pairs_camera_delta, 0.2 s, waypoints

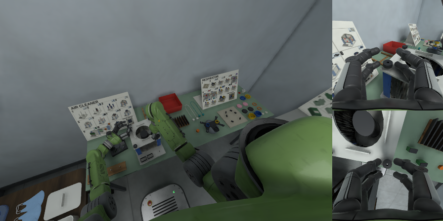R -53 155 757, 0 62 79, 77 -50 39, 26, tips 18 -21 146, 18 21 146, -18 21 146, -18 -21 146. L -273 107 807, 54 -64 55, 84 43 -33, 36, tips 19 26 147, 18 -26 147, -18 -26 147, -18 25 146. Base. Head -21 52. Camera 888, 0 -62 -79

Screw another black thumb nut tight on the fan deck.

R: position x=+1 y=+0 z=+0 rotation rx=-0.2 ry=+0.2 rz=+0.3 grip=+1 thumb thumb_x=+0 thumb_y=+0 thumb_z=+0 index index_x=+0 index_y=+0 index_z=+0 middle middle_x=+0 middle_y=+0 middle_z=+0 ring ring_x=+0 ring_y=+0 ring_z=+0 | L: position x=+0 y=-2 z=-3 grip=+1 thumb thumb_x=+0 thumb_y=+0 thumb_z=+0 index index_x=+0 index_y=+0 index_z=+0 middle middle_x=+0 middle_y=+0 middle_z=+0 ring ring_x=+0 ring_y=+0 ring_z=+0 | base forward=+0 left=+0 turn_left=+0.0 | head pan=+0.1 tilt=+0.0
